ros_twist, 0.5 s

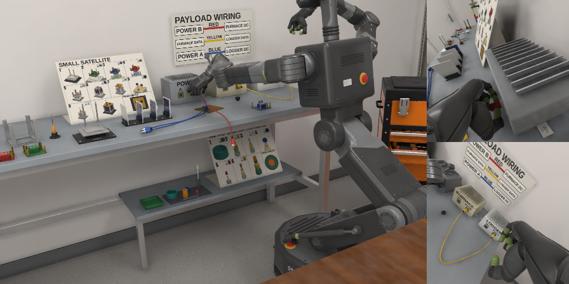R 448 -234 1113, 0 0 -100, 100 0 0, 19, tips 16 23 107, 17 70 107, 6 43 74, -10 40 66, -21 39 59. L 730 207 837, 38 -9 -92, -15 -99 3, 2, tips 15 -35 105, 20 -60 107, 6 -45 63, -10 -43 56, -22 -42 51. Base. Camera -1069 1425 1341, 76 -56 -33, -60 -80 -4

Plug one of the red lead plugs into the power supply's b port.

right_twist: {linear: {x: 0.000, y: 0.000, z: 0.000}, angular: {x: 0.00, y: 0.00, z: 0.00}}
right_gripper: {position: 0.019}
right_thumb: {thumb_x: 0.000, thumb_y: 0.000, thumb_z: 0.000}
right_index: {index_x: 0.000, index_y: 0.000, index_z: 0.000}
right_middle: {middle_x: 0.000, middle_y: 0.000, middle_z: 0.000}
right_ring: {ring_x: 0.000, ring_y: 0.000, ring_z: 0.000}
right_little: {little_x: 0.000, little_y: 0.000, little_z: 0.000}
left_twist: {linear: {x: 0.000, y: 0.000, z: 0.000}, angular: {x: 0.00, y: 0.00, z: 0.00}}
left_gripper: {position: 0.000}
left_thumb: {thumb_x: 0.000, thumb_y: 0.000, thumb_z: 0.000}
left_index: {index_x: 0.000, index_y: 0.000, index_z: 0.000}
left_middle: {middle_x: 0.000, middle_y: 0.000, middle_z: 0.000}
left_ring: {ring_x: 0.000, ring_y: 0.000, ring_z: 0.000}
left_little: {little_x: 0.000, little_y: 0.000, little_z: 0.000}
cmd_vel: {linear: {x: 0.000, y: 0.000}, angular: {z: 0.000}}
